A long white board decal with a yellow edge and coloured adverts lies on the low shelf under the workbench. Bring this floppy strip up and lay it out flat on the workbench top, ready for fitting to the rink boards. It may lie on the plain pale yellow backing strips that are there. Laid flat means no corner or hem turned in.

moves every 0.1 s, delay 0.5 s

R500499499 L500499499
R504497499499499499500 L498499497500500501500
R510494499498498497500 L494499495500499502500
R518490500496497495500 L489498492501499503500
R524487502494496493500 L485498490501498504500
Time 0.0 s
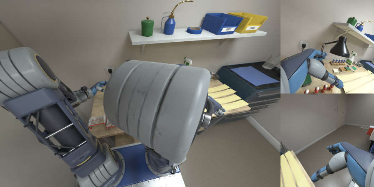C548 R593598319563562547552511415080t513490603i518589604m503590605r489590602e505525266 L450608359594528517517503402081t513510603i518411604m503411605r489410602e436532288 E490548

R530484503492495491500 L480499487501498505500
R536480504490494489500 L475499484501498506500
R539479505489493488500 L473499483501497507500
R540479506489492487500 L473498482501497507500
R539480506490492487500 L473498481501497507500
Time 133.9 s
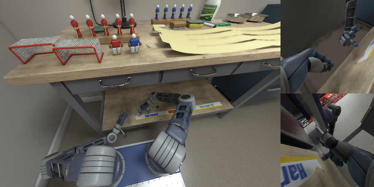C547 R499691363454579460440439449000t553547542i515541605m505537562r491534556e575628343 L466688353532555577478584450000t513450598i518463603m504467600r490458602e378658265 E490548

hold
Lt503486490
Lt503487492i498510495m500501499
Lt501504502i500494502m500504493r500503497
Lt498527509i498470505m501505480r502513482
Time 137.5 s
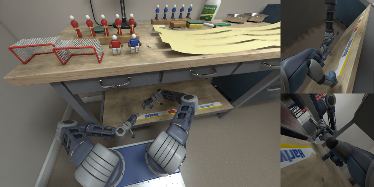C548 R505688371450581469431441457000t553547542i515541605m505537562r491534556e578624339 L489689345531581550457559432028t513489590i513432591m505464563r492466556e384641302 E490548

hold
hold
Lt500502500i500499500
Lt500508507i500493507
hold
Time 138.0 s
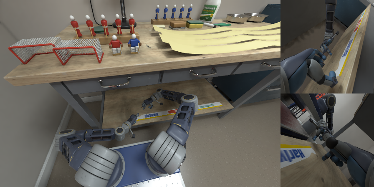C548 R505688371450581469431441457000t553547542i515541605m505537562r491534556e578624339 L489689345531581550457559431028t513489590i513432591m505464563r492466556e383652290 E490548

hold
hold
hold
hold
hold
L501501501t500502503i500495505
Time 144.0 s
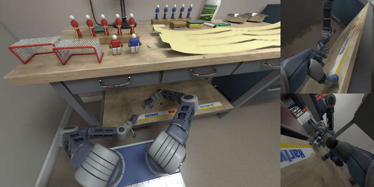C547 R505690374450581469432441457000t553547542i515541605m505537562r491534556e577627342 L490696350530582549456557431042t512496599i513420603m505464563r492466556e385651299 E490548

Lt503509501
L502509504
L502510504t504510501
L503510505t503510501
hold
Lt504511501
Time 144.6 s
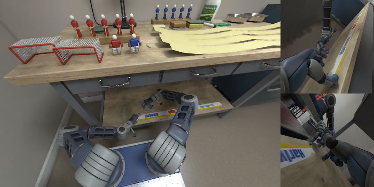C547 R505690374450581469432441457000t553547542i515541605m505537562r491534556e577627342 L491696351530582549456557431041t513495598i513420603m505464563r492466556e385652300 E490548

L502510504
hold
Lt504511501
Lt504512501
L502510504
Lt504513501
L502510504
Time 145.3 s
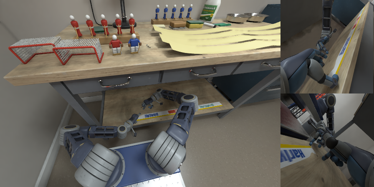C547 R505690374450581469432441457000t553547542i515541605m505537562r491534556e577627342 L491696351530582549456557431042t513496598i513420603m505464563r492466556e386652301 E490548

L502510504
Lt504513500
L502510504t504514500
hold
L502510504
hold
L502511504t505513500
L502510504
hold
L502510504
hold
L502511504
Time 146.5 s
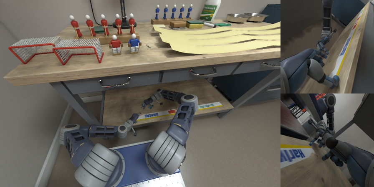C547 R505690374450581469432441457000t553547542i515541605m505537562r491534556e577626342 L491695352530582548456557430045t513499599i513420603m505464563r492466556e386651302 E490548

L502511504t505512499
L502510504t506512499
hold
hold
hold
hold
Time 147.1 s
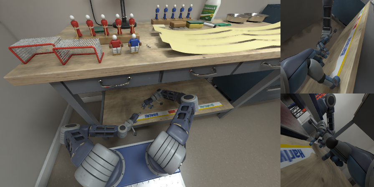C547 R505690374450581469432441457000t553547542i515541605m505537562r491534556e577626342 L492695352530582548456557430046t513501599i513420603m505464563r492466556e386651303 E490548

hold
L503510503t505510499
Lt504510499
Lt503510499
L502511503t503509500
L502510504
Lt503509500
Lt502509499
L502511504
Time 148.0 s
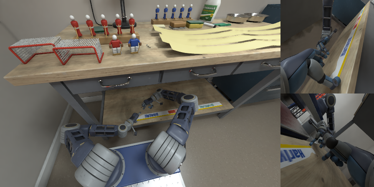C547 R505690374450581469432441457000t553547542i515541605m505537562r491534556e577626342 L492694353530582548456557430048t513503599i513420603m505464563r492466556e386650303 E490548

L502510504
L502510504t502509500
Lt503508500
L501510504t503508500
L501510505
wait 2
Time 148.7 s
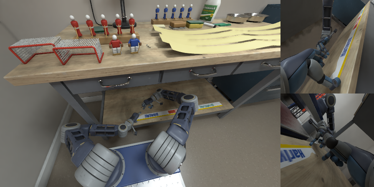C547 R505690374450581469432441457000t553547542i515541605m505537562r491534556e577626342 L492694353530583548456556430050t512504599i513420603m505464563r492466556e387650304 E490548

hold
L502510504
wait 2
L501510504
hold
L502510504
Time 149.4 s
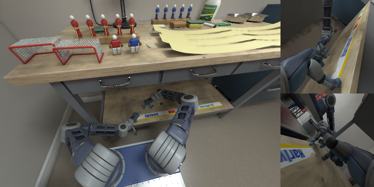C547 R505690374450581469432441457000t553547542i515541605m505537562r491534556e577626342 L492694353529583548456556430051t513506600i513420603m505464563r492466556e387650305 E490548

L502510504t502506499
hold
L501510504
hold
L501510504
hold
L502511504
